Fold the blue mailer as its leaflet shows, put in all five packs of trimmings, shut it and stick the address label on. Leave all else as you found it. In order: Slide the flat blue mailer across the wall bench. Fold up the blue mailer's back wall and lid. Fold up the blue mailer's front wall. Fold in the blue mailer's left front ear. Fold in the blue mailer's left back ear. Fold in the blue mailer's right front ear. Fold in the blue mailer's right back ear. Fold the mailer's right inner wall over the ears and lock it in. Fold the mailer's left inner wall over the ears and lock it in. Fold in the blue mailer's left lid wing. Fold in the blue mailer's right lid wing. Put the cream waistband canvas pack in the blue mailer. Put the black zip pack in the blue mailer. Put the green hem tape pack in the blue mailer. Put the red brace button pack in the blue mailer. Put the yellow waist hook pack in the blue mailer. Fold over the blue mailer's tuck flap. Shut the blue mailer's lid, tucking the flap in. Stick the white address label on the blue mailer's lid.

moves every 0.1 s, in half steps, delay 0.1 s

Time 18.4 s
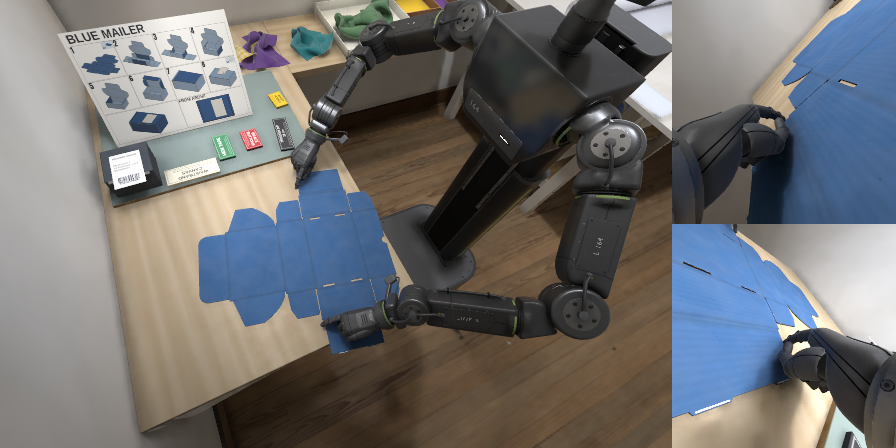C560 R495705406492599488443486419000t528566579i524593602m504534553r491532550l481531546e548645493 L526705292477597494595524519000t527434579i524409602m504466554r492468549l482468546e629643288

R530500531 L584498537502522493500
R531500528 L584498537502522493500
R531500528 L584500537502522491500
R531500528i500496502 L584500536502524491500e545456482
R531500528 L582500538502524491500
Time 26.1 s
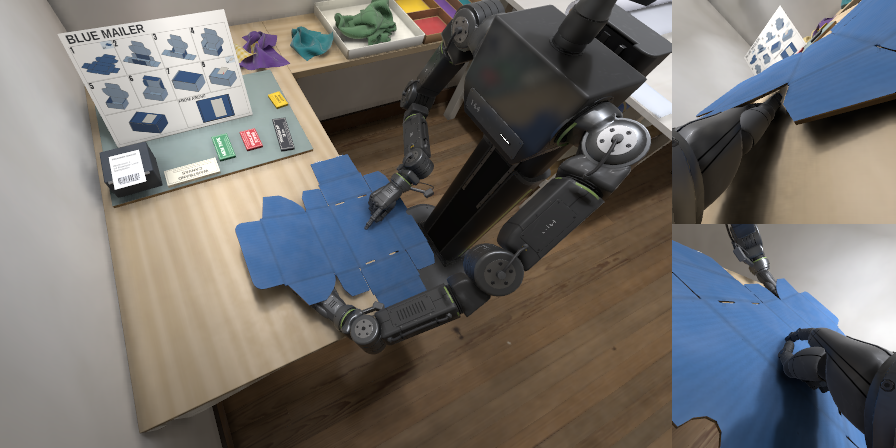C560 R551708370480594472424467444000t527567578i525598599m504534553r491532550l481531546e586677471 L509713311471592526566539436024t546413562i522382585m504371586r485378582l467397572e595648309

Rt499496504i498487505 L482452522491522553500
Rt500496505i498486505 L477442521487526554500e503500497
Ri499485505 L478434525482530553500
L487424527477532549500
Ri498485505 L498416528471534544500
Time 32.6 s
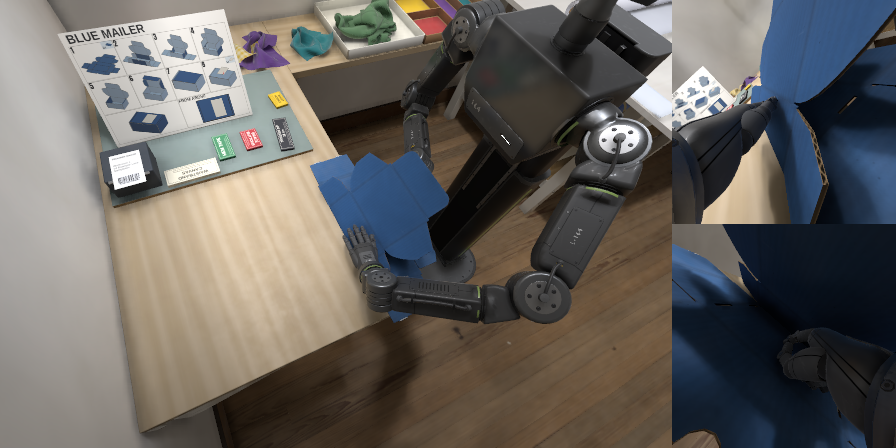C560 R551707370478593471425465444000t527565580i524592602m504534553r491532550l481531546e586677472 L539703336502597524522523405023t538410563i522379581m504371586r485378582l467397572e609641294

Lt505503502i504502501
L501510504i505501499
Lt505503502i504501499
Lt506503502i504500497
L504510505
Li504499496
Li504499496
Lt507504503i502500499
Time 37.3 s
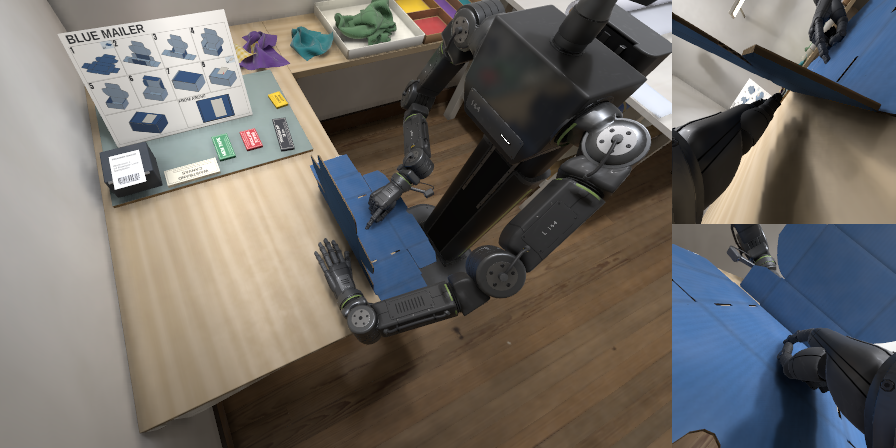C560 R551707370479593471425465444000t527565580i524592602m504534553r491532550l481531546e586677471 L517706327468586541522549415025t547413563i523380581m504371586r485378582l467397572e596648309

hold
hold
R501516504 L519490459494500487500
R501510504i496475505 L540482417489500478500e515466458
R501506504 L561484390491494476500e533466444
R504502505 L574492384498486478500
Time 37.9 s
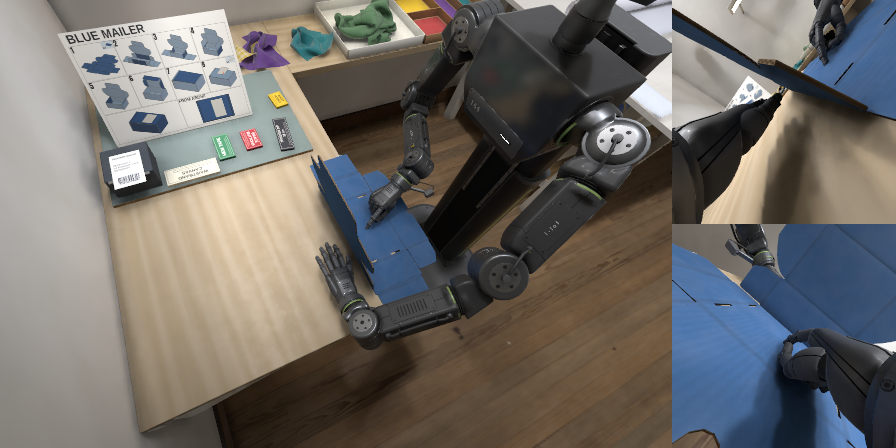C560 R551707370479593471425466444000t527565580i524592602m504534553r491532550l481531546e586677471 L520705321473588539524545414025t547413563i523380581m504371586r485378582l467397572e597646306

R504498505 L581498386503478482500
R504496507 L584502389507474488500
R504496507505498496500i497481502 L592502402508470493500
R502494506i498485502 L602504415507464496500
R501492504i498488501 L615504432506460500500e651496447
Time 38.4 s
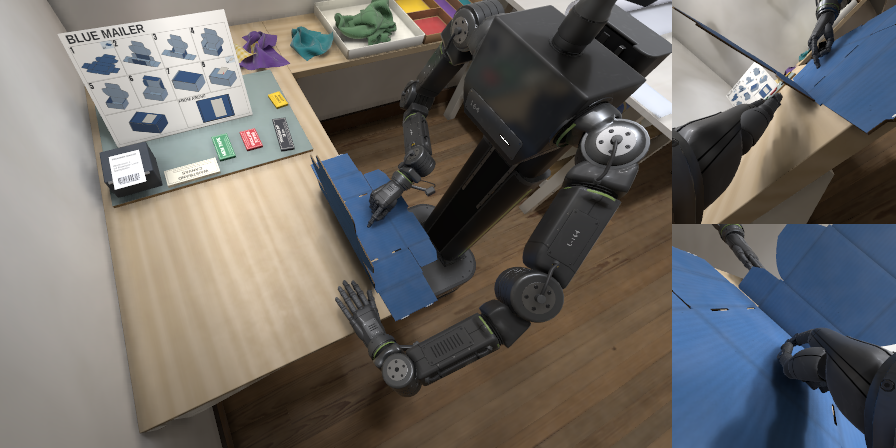C560 R551705370480594473424468443000t527565580i522582605m504534553r491532550l481531546e585677471 L536705297478590537542543420025t547413563i523380581m504371586r485378582l467397572e609643295

R501490502i499492501 L626506452507460502500e664486455
R501488502 L633506483505464503500e673484471
R501486502i501501500 L638506513505468503500e677482491
R501484502i501504499 L637504534503470503500e671476505
R501484502i503514497 L631504540503474503500e651468516
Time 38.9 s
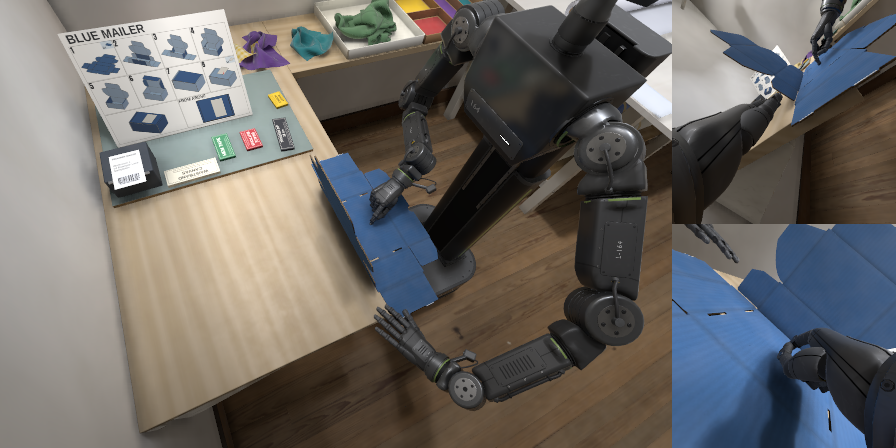C560 R551703371481595474424469442000t527565580i521574606m504534553r491532550l481531546e584677471 L562706287468589533562546436025t547413563i523380581m504371586r485378582l467397572e644642286

R501488502i502515497 L593502531501482502500e600474514
Ri502512497 L549502519
Ri501506498
hold
R501500502
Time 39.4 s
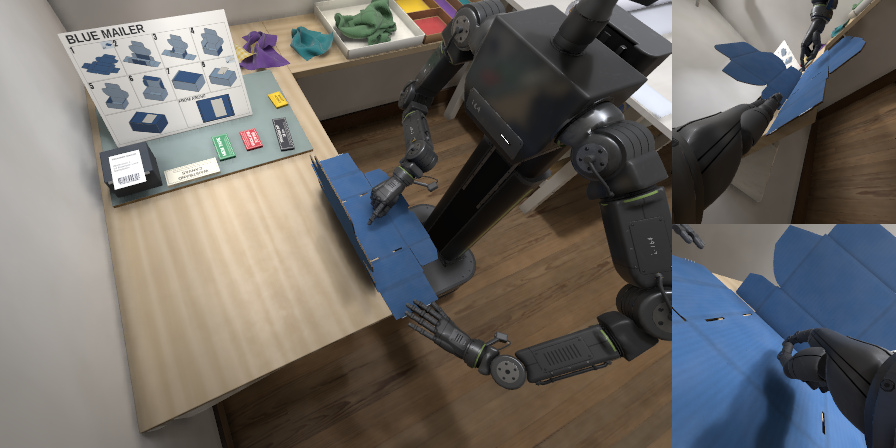C560 R551701371481595474424470442000t527565580i524591602m504534553r491532550l481531546e584677471 L579707292463588529569547445025t547413563i523380581m504371586r485378582l467397572e664637288

Ri500501500
hold
hold
L503498503
hold
hold
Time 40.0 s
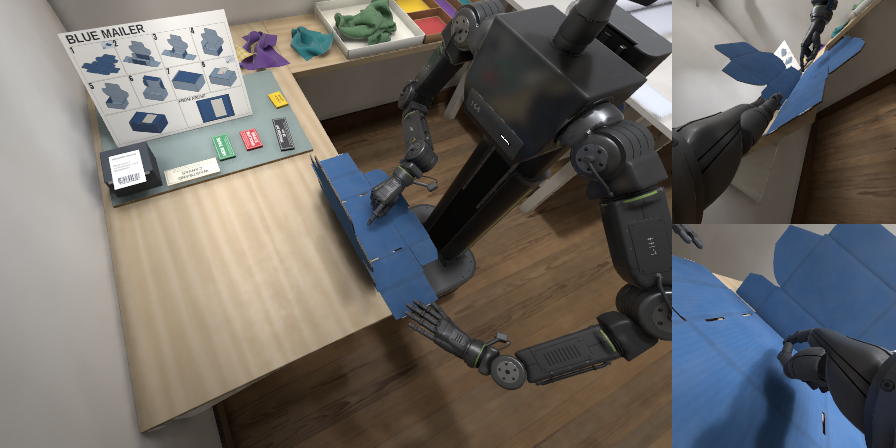C560 R551701371481595474424470442000t527565580i524593602m504534553r491532550l481531546e584677471 L579707292463588529569547445025t547413563i523380581m504371586r485378582l467397572e665637288

hold
hold
R501496502 L501494502
R501482502e496484499 L501482502e500486500
R501464502e496466499 L501464502e500468500
R501446502e498452499 L501446504e500450500
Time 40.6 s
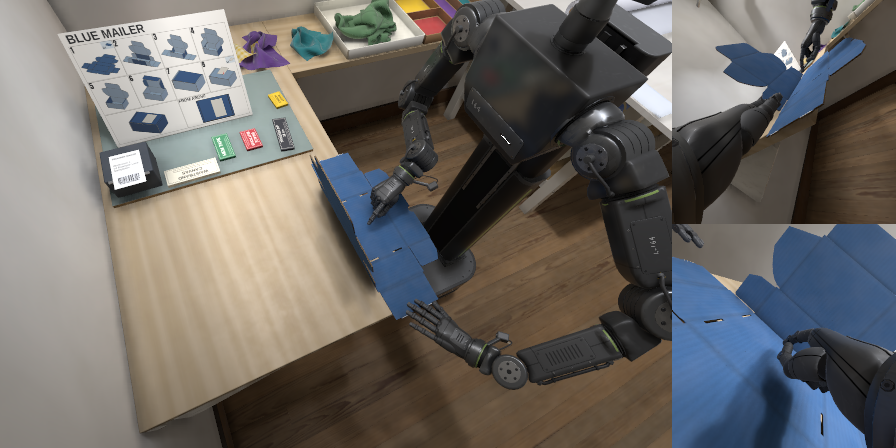C560 R551699371481595475424470442000t527565580i524593602m504534553r491532550l481531546e584676471 L579705292463588529569547445025t547413563i523380581m504371586r485378582l467397572e665636288

R501436504e498446499 L501436504e501440498
R501438504e499446498 L501438504e501442498
R501442502e499448498 L501442502e500446500
R501450502e500448500 L501450502e498452501
R501462502e502450501 L501462502e495462504
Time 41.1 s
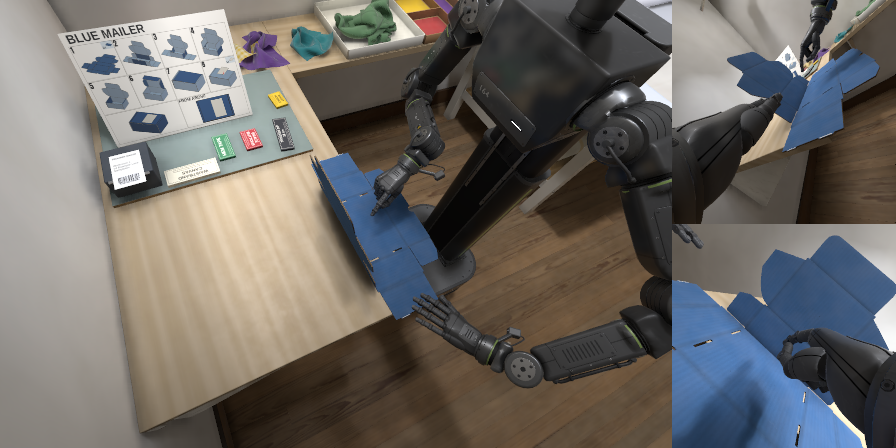C560 R551687371481595474424470442000t527565580i524593602m504534553r491532550l481531546e583666471 L579693293463588529569547445025t547413563i523380581m504371586r485378582l467397572e665624288

Re502466501 L501478502
hold
R501498502
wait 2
Li500501501
Lt500503504i500506506m500515513r500505505
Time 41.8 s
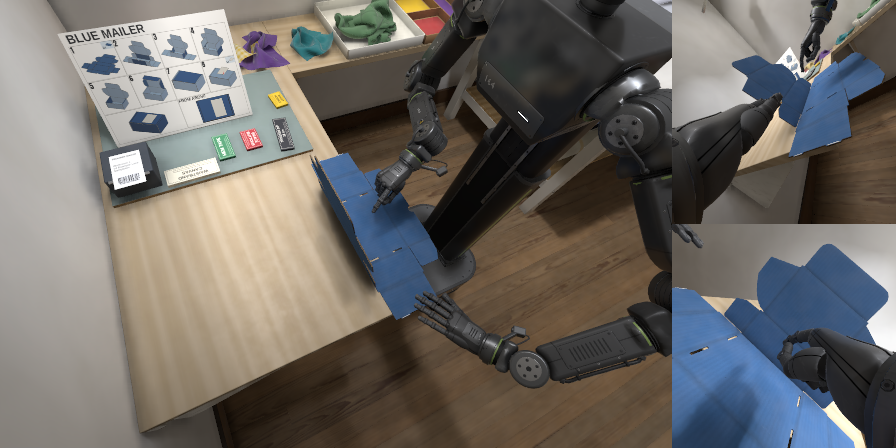C560 R551683371481595475424470442000t527565580i524593602m504534553r491532550l481531546e584659471 L579690292463588529569547445025t547413563i523380581m504371586r485378582l467397572e665619288

Lt498509510i501511511m500557520r502533519l501513510
Lt492514514i501521516m501588494r505575508l508550514
Lt483517512i502518513m501575456r506583470l514569489
Lt484511507m502537450r504554451l512554465
Lt490507503i500508504r502516462l509522464
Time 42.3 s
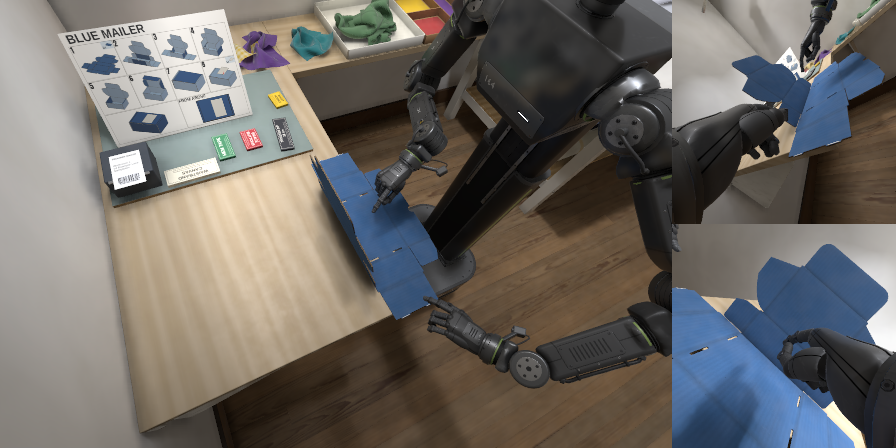C560 R551683371481595474424470442000t527565580i524593602m504534553r491532550l481531546e583659471 L579690292463588529569547445000t534429578i524401599m505465571r491465578l475460576e665619288

Li499506503l503502480
Lt499503500m500500497r500500495
R497502505502494501500 L513502515501498502500t500502500r500499496l500500497
R490510509507476502500 L541510546503490503500e550500521
R481516514511458503500 L568518576504482505500l500500499e587504545
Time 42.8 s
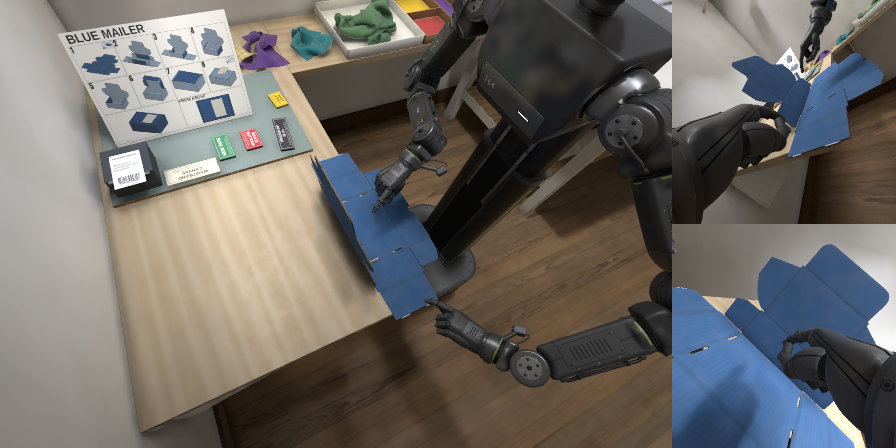C560 R551684371482595475426470440000t527565580i524593602m504534553r491532550l481531546e583659471 L580690294462588529569548445000t528434579i524408602m505466554r492469550l482469546e665619289

R474520518513446502500 L585522596504476507500e609518572
R472520517515442502500 L589522603505474509500e618530601
R469520515515442502500 L592522604505472509500e619538627
R468520512515442502500 L593522602505472509500e615540654
R467520510517442501500 L594524604504472507500e603538678
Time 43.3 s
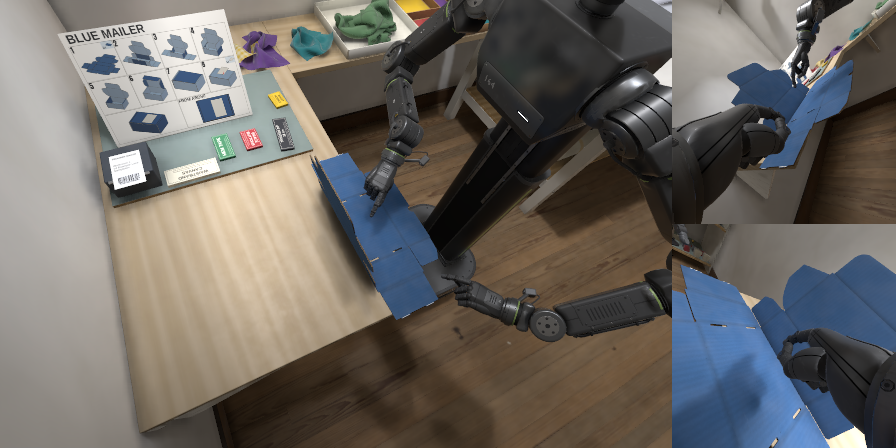C560 R546688373488597479455476414000t527565580i524593602m504534553r491532550l481531546e565651478 L597695313453585525574553460000t528434579i524408602m505466554r492468549l481469546e686623304

R467518508517442501500 L584532606505474511500e577540690
R466518506517442501500 L555542609507476517500
R467518501515440502500 L522554610508480527500
R466518500515440500500 L491564611510482534500
R465524496515444500500 L473568612511484538500
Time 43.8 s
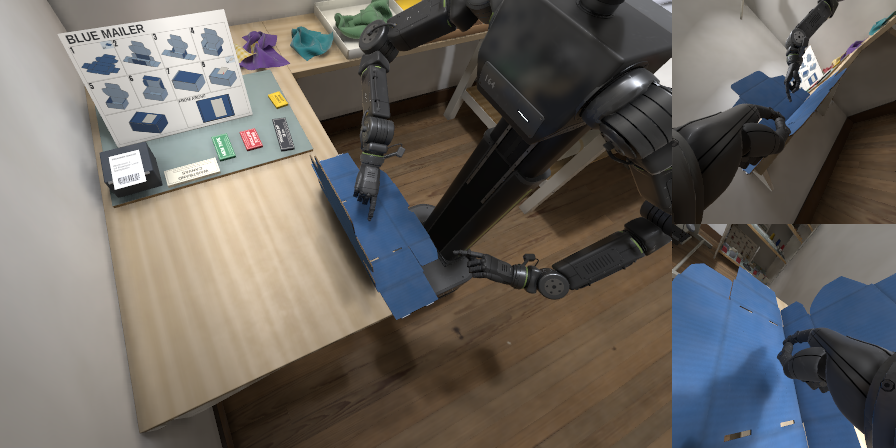C560 R540693374494599487495487401000t527565580i524593602m504534553r491532550l481531546e545637476 L610703335439577519573564476000t528434579i524408602m505466554r492468549l481469546e701633340

R465538494513454500500 L463570613512486540500
R470546490509466502500 L456566611511486538500
R479542494 L445558604508486533500
R491532497502490501500 L437548598506486527500
R498524499 L429538592504486522500e409542544
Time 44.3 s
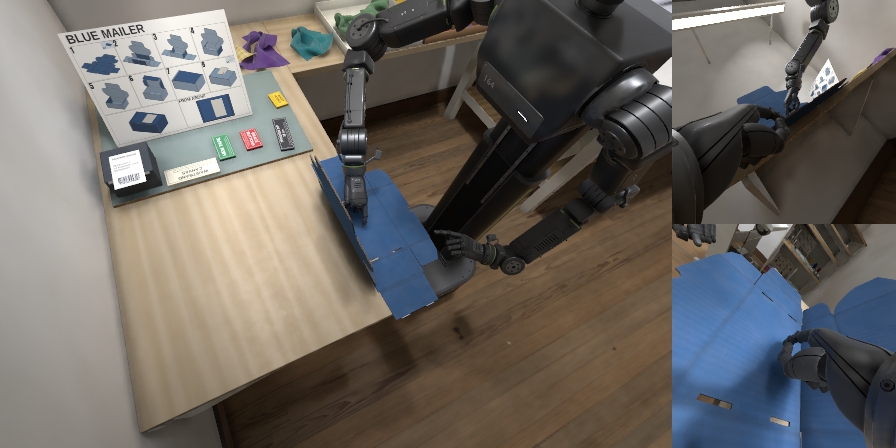C560 R534701373496600493522494403000t527565580i524593602m504534553r491532550l481531546e534629466 L600716358418555516554583489000t528434579i524408602m505466554r492468549l481469546e684649365

R502522499 L420528576503488516500e422536519
R502522499 L409512546503492510500e440528495
R502524499 L413500517e457522488
R504522499 L440496503e476512490
hold
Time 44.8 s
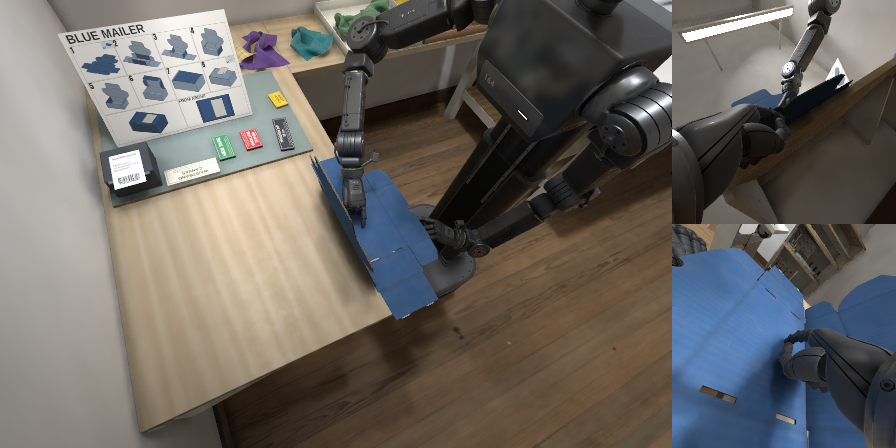C560 R533703373496599491523492403000t527565580i524596601m504534553r491532550l481531546e535630465 L583720370412547511546589494000t528434579i524408602m505466554r492468549l481469546e668657369

hold
Ri501493502
Ri501492503
Ri501493503
R502516499i501493503
Ri501492503 L501500496
Ri501491503 L500500494
L500500492
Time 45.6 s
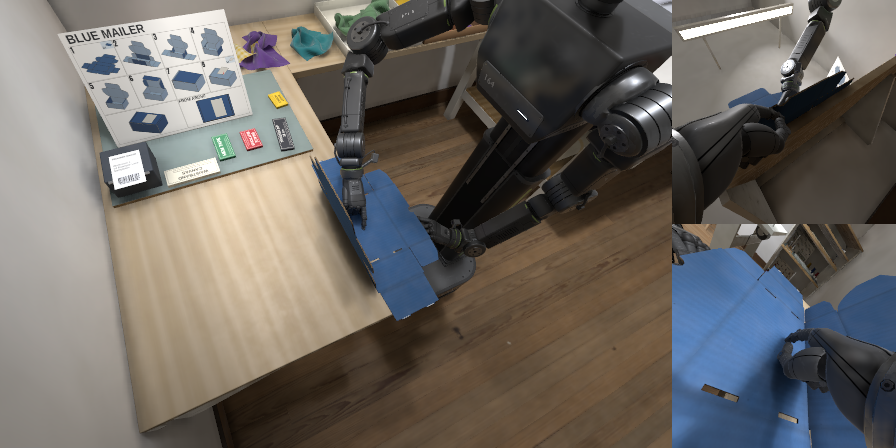C560 R533704373497599490523491403000t527565580i524597600m504534553r491532550l481531546e535630465 L581720369412547512547588494000t528434579i524408602m505466554r492468549l481469546e667658369

hold
Ri501490504
Ri501489504 L499500498
Ri501489505
Ri501488505
L504484499498500494500
Ri500485505 L508460500498500486500
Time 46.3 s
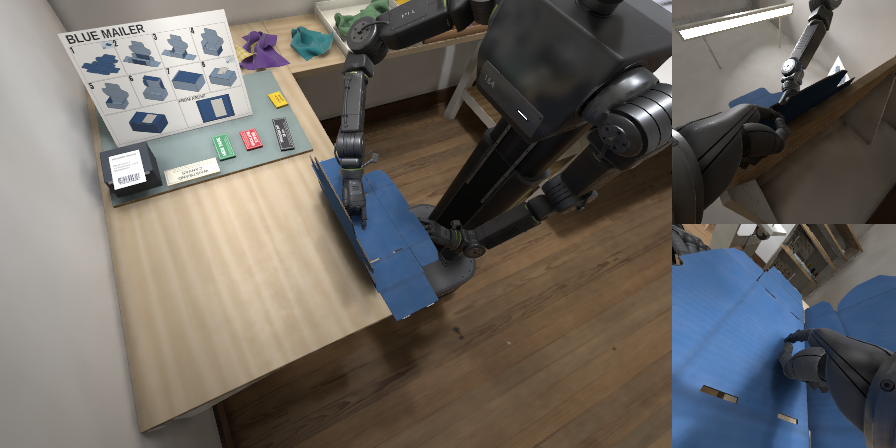C560 R533704373497599489523490403000t527565580i524596600m504534553r491532550l481531546e535630465 L581720369412547512547588494000t528434579i524408602m505466554r492468549l481469546e667658368

Ri500484505 L508436498498500478500e579456533
L500420494496500474500i501499499e581450526
Ri500483505 L487416485496500472500i501499499
Ri500483505 L475418478496500472500i501498499
Ri500482505 L460426472496504472500
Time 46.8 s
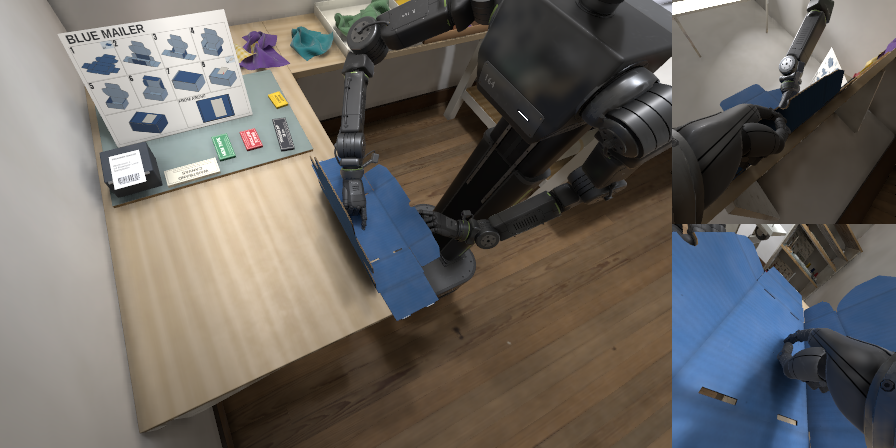C560 R534703373497599489523490403000t527565580i524595601m504534553r491532550l481531546e535630465 L581707368422562511562578491000t528434579i524413604m505466554r492468549l481469546e680650372

L448436465498508471500i500495498
Ri500482505 L437448464496514466500i500490496
Ri500481505 L434458468493516456500e429496191
L441474463488516447500i499489496e361464168
Ri500480505 L453496455486514438500i498492497e320436211
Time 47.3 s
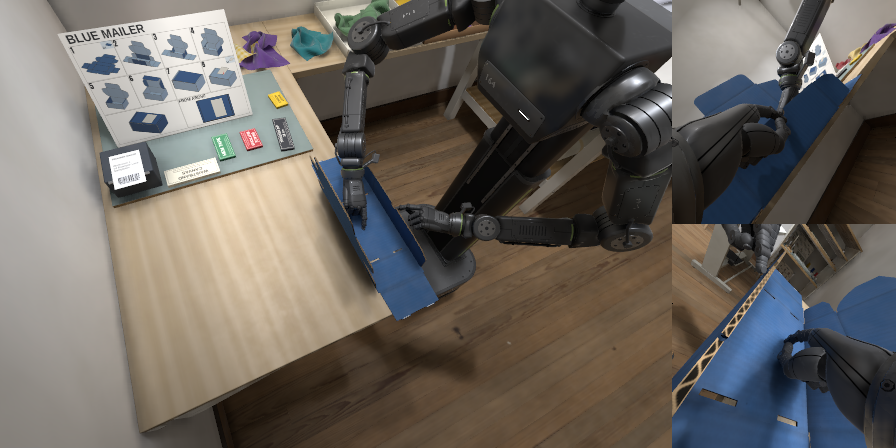C560 R534703373497599489523490403000t527565580i524594601m504534553r491532550l481531546e535630465 L569695363441579514577561482000t528434579i526410602m505466554r492468549l481469546e682650339

L471512452482510441500i498495498e331426298
L484516461485506456500e373438375
Ri500480505 L492514473490504472500i498501501e413452426
Ri499480505 L492512481495502483500i496504503e434464453
Ri499479505 L494510485i495507505e451474469
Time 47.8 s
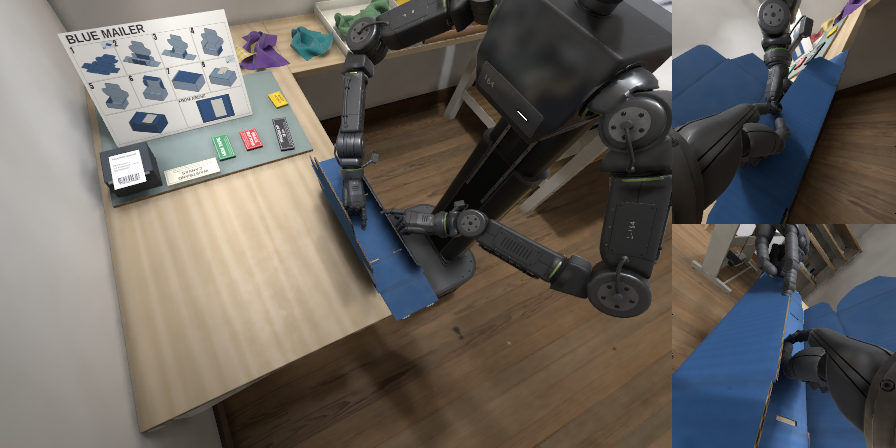C560 R533703372497599489523490403000t527565580i525594601m504534553r491532550l481531546e535630465 L564696357469595509591532473000t528434579i528397596m505466554r492468549l482469546e652639298

L495508489i494510506
Ri499478505 Li494512507
Li493514507
Li493515507
Ri499477505 Li493516508
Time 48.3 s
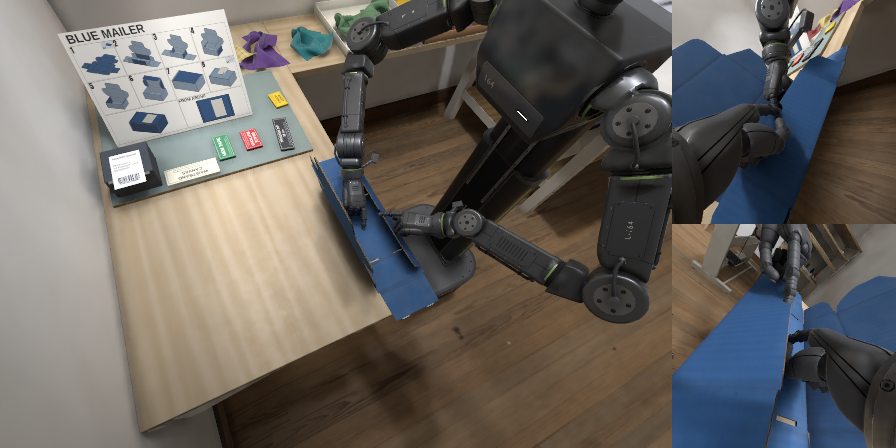C560 R533703372497599489523490403000t527565580i525594601m504534553r491532550l481531546e535630465 L563696357472595509591530472000t528434579i527397597m505466554r492468549l482469546e646636295

L502508491499498496500i493517507
Ri498476505 Li493518508
Li493520508
Li493521508
Ri498475505 Li492522508
Li492523508
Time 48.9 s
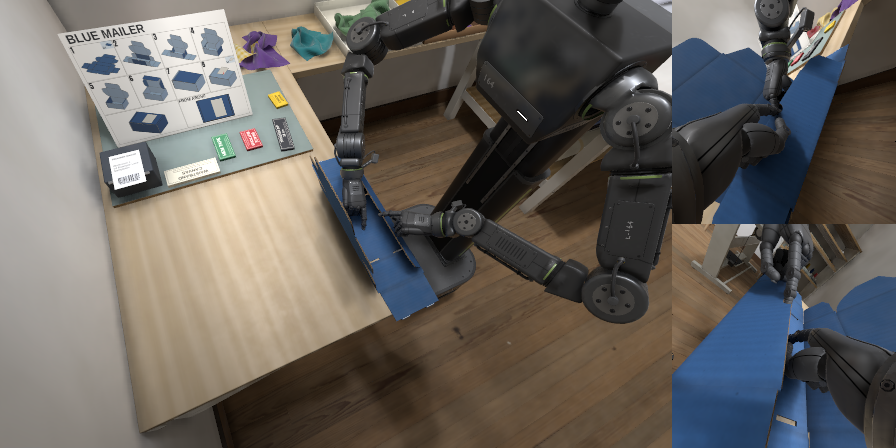C560 R534703372497599489523490403000t527565580i525594601m504534553r491532550l481531546e535630465 L563696357472596508592529472000t528434579i526398597m505466554r492468549l482469546e645636294

Ri498474505 Li492523508
Li493524508
L502510491i493525508
Ri497473505 Li493526508
Li493526508
Li493527507
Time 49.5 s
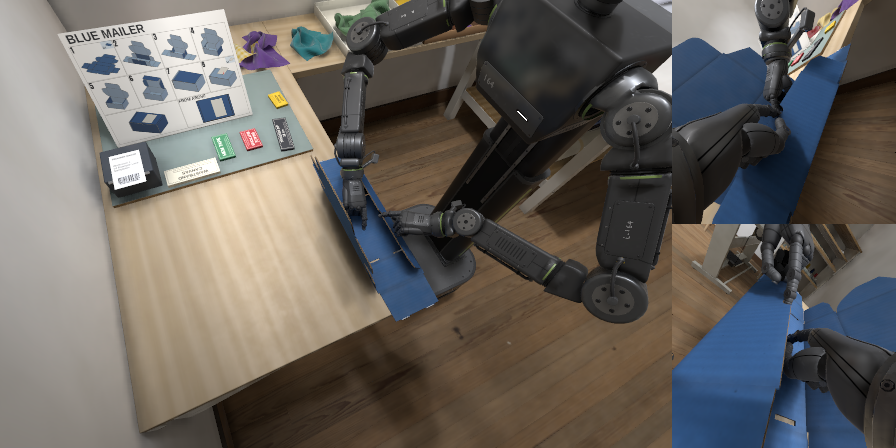C560 R534703372497599489523490403000t527565580i525594601m504534553r491532550l481531546e535630465 L562696357472596508592529472000t528434579i525401599m505466554r492468549l482469546e645636294

Ri497472504 Li493527507
Li493526507
Ri496471504 Li494526507
Li494527507
L505512490i494528507
Li494529507
Ri496471505 Li494529506e497494497
Ri495471505 L505512490i494530506
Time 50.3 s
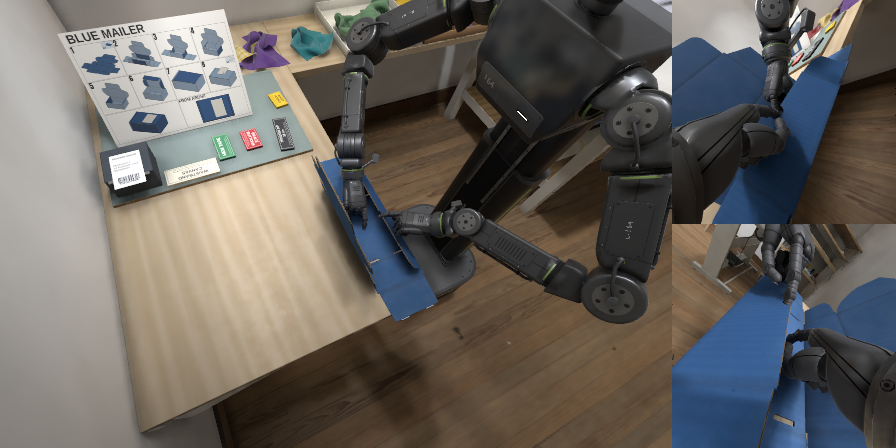C560 R534703372497599489523490403000t527565580i525594601m504534553r491532550l481531546e535630465 L562696357472596508592529472000t528434579i524403600m505466554r492468549l482469546e645636294

Ri495470505 Li494531506
Li494531506
hold
Ri495469505
hold
Ri494469505 Li495531505
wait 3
L505514490
hold
Li495531505
L505514490499500496500
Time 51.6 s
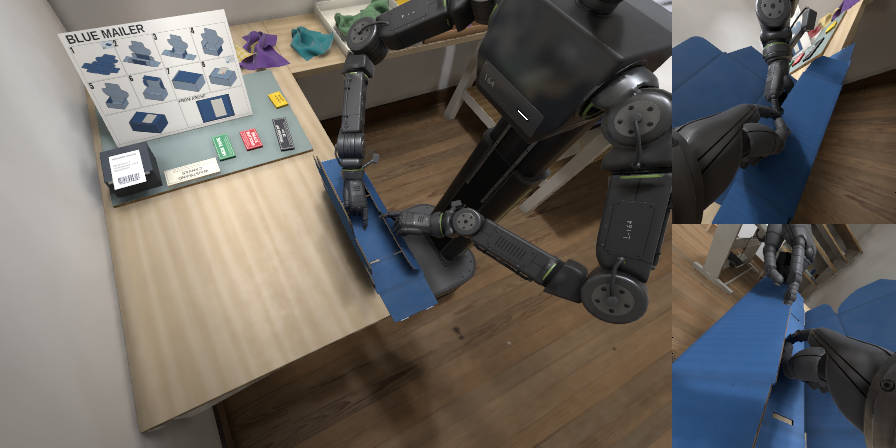C560 R534703372497599489524490403000t527565580i525594601m504534553r491532550l481531546e535630465 L562696356472596508592529473000t528434579i524406601m505466554r492468549l482469546e644635294

Li495532504
Ri494468504
hold
hold
hold
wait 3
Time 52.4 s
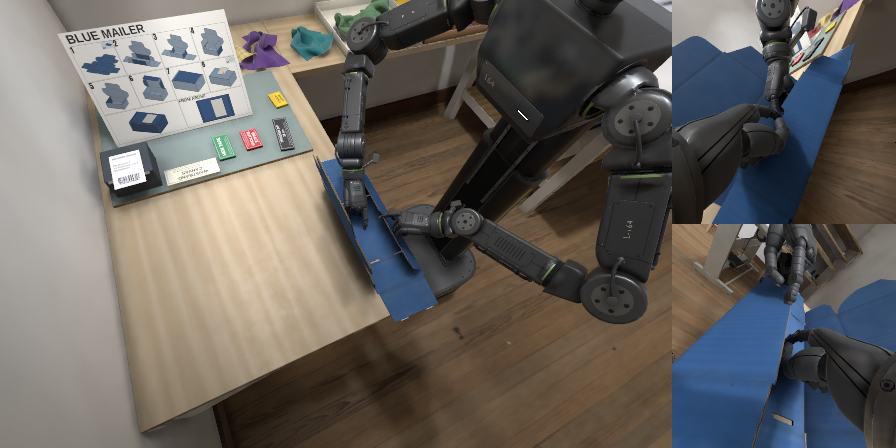C560 R534703372497599489524490403000t527565580i524594601m504534553r491532550l481531546e535630465 L562695356472596508592529472000t528434579i524408601m505466554r492468549l482469546e643635294

hold
Li494529504
hold
hold
L507516489i495529505
Li495528505
hold
Li495529505
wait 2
Li494529505
L508514491500498500500
L523508499505496515500
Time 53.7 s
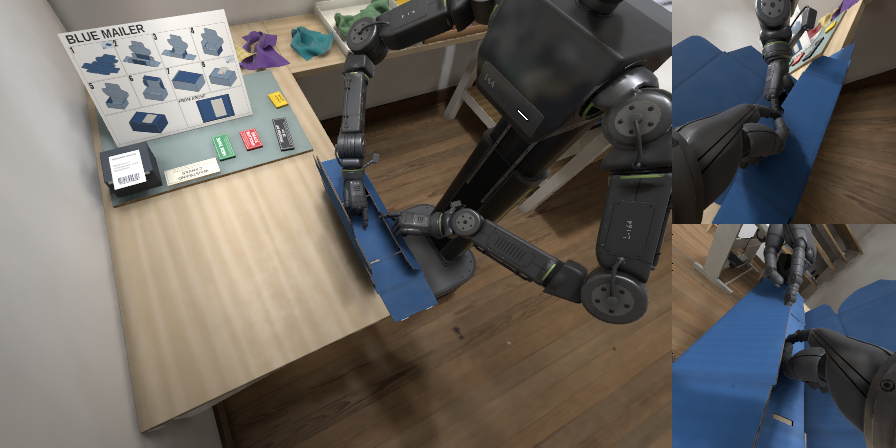C560 R534703372497599489524490403000t527565580i524593601m504534553r491532550l481531546e535630465 L562696356472596509592529473000t528434579i525406601m505466554r492468549l482469546e644635294

L540502509508494533500
Ri494469504 L553504518512490547500e619538563
L559514522512486553500e628546587
L564530527509480552500
L571540529508482548500
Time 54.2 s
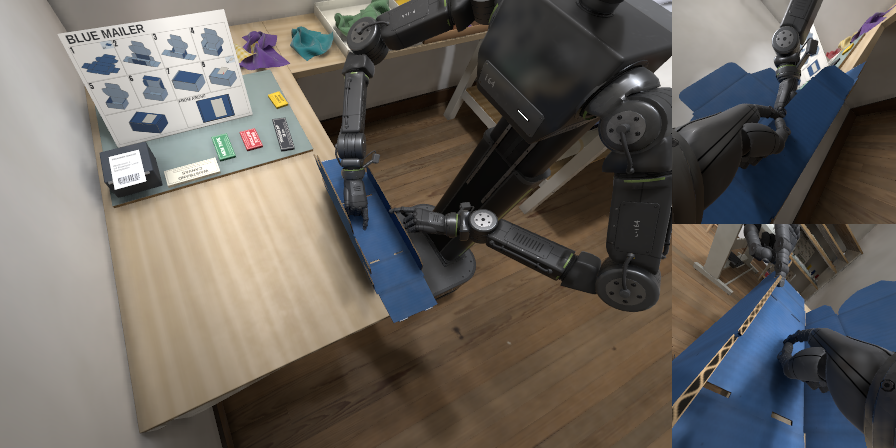C560 R535703372497599489524490403000t527565580i524593601m504534553r491532550l481531546e535630465 L568694360446583513581556481000t528434580i526408602m505466554r492468549l482469546e660640302

L578536516508494533500
L582526494504510513500
Ri497469504 L579514464501526496500i492526504
Ri497470504 L575500450497534484500i497518501
Ri497471504 L557498460497528484500i498509500
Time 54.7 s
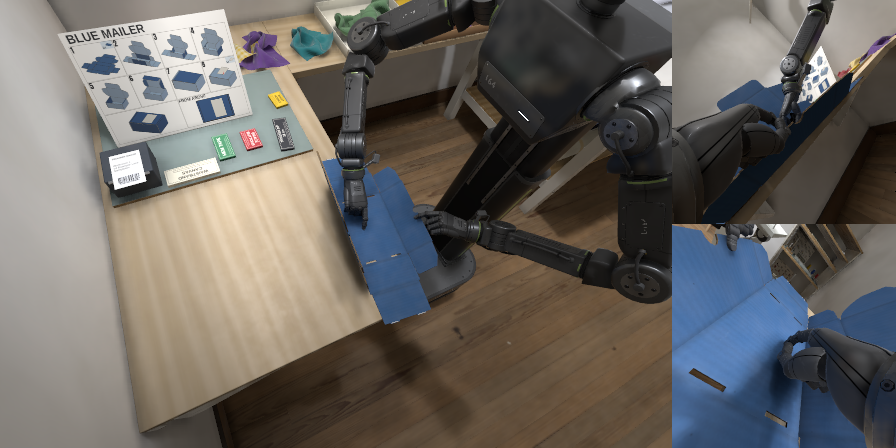C560 R534703372497599489524490403000t527565580i522591602m504534553r491532550l481531546e535630465 L584697360433572517570569482000t528435580i519429606m505466554r492468549l482469546e671640307

Ri497472504 Li500504500
Li501499500
Ri498473504 Li502486499
L498502499499502498500i504481498
Li503483497
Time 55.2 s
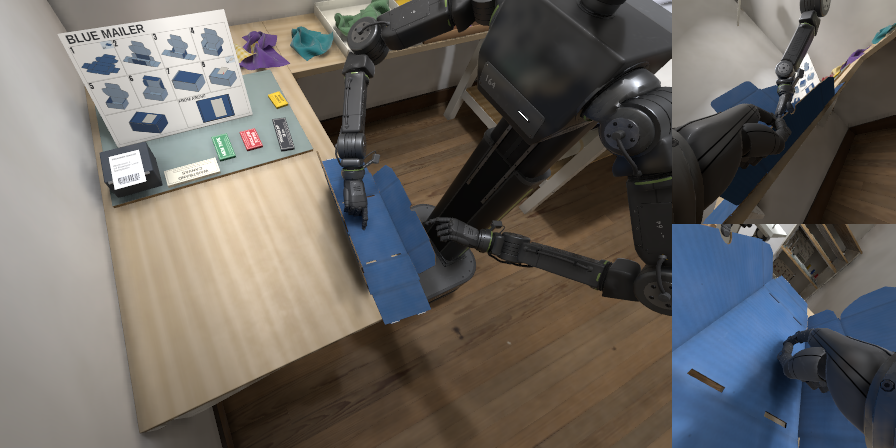C560 R534703372497599489524490403000t527565580i523591602m504534553r491532550l481531546e535630465 L590697357439576522572565474000t528435580i519426606m505466554r492468549l482469546e671631298

Ri498473504 Li504490498
Li503492497
Li502494498
hold
Ri498474504 L495502506
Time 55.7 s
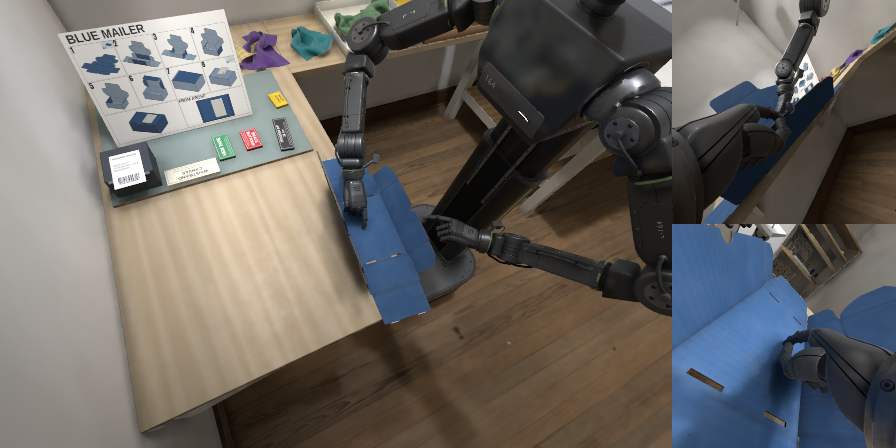C560 R534703372497599489523490403000t527565580i524591602m504534553r491532550l481531546e535630465 L590697356440576523572564474000t528435580i524409602m505466554r492468549l482469546e671631298

hold
hold
hold
hold
Ri498475504 L485514521503496510500
L472526540505492517500
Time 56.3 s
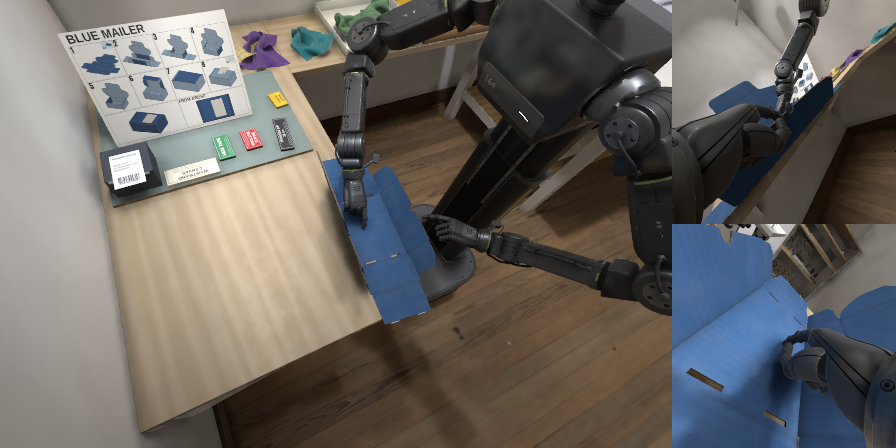C560 R534703372497599489523490403000t527565580i524591602m504534553r491532550l481531546e535630465 L590697357440577523572564474000t528435580i524408602m505466554r492468549l482469546e671631299

L462536553507488525500
L458534554507486525500
L457518544505488517500
L456500528501492504500
L450478507497494489500
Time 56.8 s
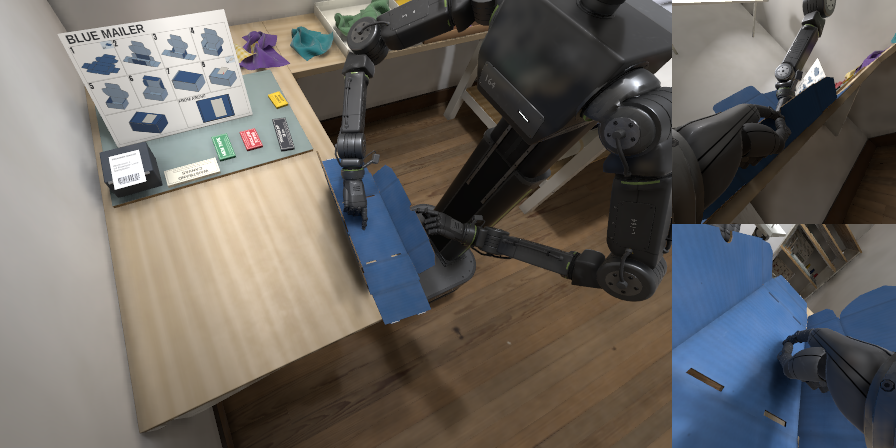C560 R534703372497599489523490403000t527565580i524592602m504534553r491532550l481531546e535630465 L582703366427566521563576482000t528435580i524408602m505466554r492468549l482469546e667644310

Ri498476504 L442466488494496479500e506496500
L437466477491498471500e509498502
L434476474493500469500
L432488474493502471500
L435498478494502473500
